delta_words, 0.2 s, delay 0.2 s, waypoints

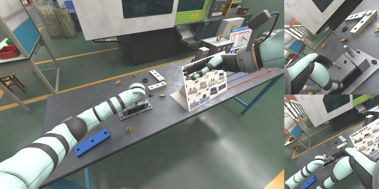R 141 195 289, -87 48 -9, 13 40 91, 81, tips 13 -10 103, 18 89 104, 3 89 105. L -55 538 481, 2 100 1, 44 0 -90, 50, tips 13 -8 105, 18 -70 105, 3 -71 105. Base. Camera 611, -1 69 72, 100 1 0

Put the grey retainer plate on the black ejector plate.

R right 0 tipaway 0 L left 1 down 25 near 1 tipaway 0 close 15t503464490i500525495m500513498 B500501500
